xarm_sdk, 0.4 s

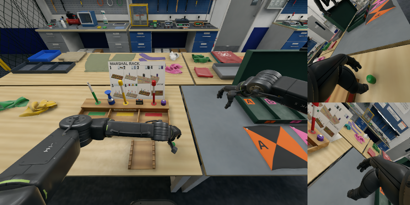R 536 -349 241, 0 0 -100, 100 1 0, 60, tips 12 3 104, 20 76 105, 5 75 105, -9 34 55, -18 32 50. L 416 -106 73, 0 0 -100, -66 75 0, 44, tips 13 -11 105, 20 -67 106, 5 -67 105, -8 -34 55, -18 -33 50. Base. Head 0 45. Camera 135 -3 636, 71 0 -71, 0 -100 0
right.set_servo_cartesian([535.5, -348.6, 240.6, -179.9, -0.2, 90.7])
right.set_gripper_position(634)
right.move_thumb(12.4, 2.8, 104.1)
right.move_index(20.0, 75.6, 105.1)
right.move_middle(5.5, 75.4, 105.0)
right.move_ring(-8.6, 34.0, 55.1)
right.move_little(-18.2, 32.4, 50.4)
left.set_servo_cartesian([416.1, -106.2, 73.1, 179.9, -0.1, -138.7])
left.set_gripper_position(459)
left.move_thumb(12.5, -11.2, 104.6)
left.move_index(19.9, -67.4, 105.7)
left.move_middle(5.2, -67.2, 105.2)
left.move_ring(-8.3, -34.3, 55.1)
left.move_little(-18.1, -32.6, 50.5)
base.move(0.0, 0.0, 0.0)
head.move(0.0, 45.0)

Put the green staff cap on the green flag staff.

right.set_servo_cartesian([535.8, -348.2, 240.5, -179.9, -0.2, 90.7])
right.set_gripper_position(638)
right.move_thumb(12.6, 2.5, 104.1)
right.move_index(20.0, 75.8, 105.1)
right.move_middle(5.4, 75.6, 105.0)
right.move_ring(-8.7, 33.8, 55.2)
right.move_little(-18.0, 32.4, 50.5)
left.set_servo_cartesian([412.4, -110.5, 42.4, 180.1, -0.3, -139.5])
left.move_thumb(12.6, -11.0, 104.5)
left.move_index(19.9, -67.6, 105.7)
left.move_middle(5.2, -67.5, 105.1)
left.move_little(-18.0, -32.5, 50.5)
